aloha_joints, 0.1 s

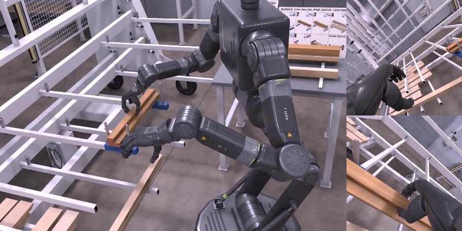R joints 14 32 -25 102 5 -80 59, 460 -290 139, -1 2 -100, 86 -50 -2, 28, tips 15 25 124, 23 67 126, 6 68 125, -10 43 56, -22 42 51. L joints 1 48 12 123 63 -63 -7, 433 313 349, 31 -14 -94, -84 41 -34, 60, tips 15 -9 124, 21 -84 125, 4 -84 125, -12 -85 122, -27 -87 109. Torso joints 390. Base. Camera 393 1243 1076, -7 -84 -54, -98 14 -10
[0.013, 0.843, 0.205, 2.143, 1.093, -1.101, -0.116, 0.62, 0.015, -0.009, 0.124, 0.021, -0.084, 0.125, 0.004, -0.084, 0.125, -0.012, -0.085, 0.122, -0.027, -0.087, 0.109, 0.238, 0.553, -0.442, 1.788, 0.082, -1.403, 1.025, 0.29, 0.015, 0.025, 0.124, 0.023, 0.067, 0.126, 0.006, 0.068, 0.125, -0.010, 0.043, 0.056, -0.022, 0.042, 0.051, 0.390, 0.000, 0.000, 0.000]

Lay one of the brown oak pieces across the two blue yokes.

[0.011, 0.843, 0.206, 2.143, 1.094, -1.100, -0.116, 0.62, 0.015, -0.009, 0.124, 0.021, -0.084, 0.125, 0.004, -0.084, 0.125, -0.012, -0.085, 0.122, -0.027, -0.087, 0.109, 0.248, 0.544, -0.444, 1.726, 0.079, -1.353, 1.017, 0.14, 0.019, 0.057, 0.112, 0.022, 0.049, 0.120, 0.006, 0.054, 0.120, -0.010, 0.042, 0.056, -0.022, 0.042, 0.051, 0.390, 0.000, 0.000, 0.000]
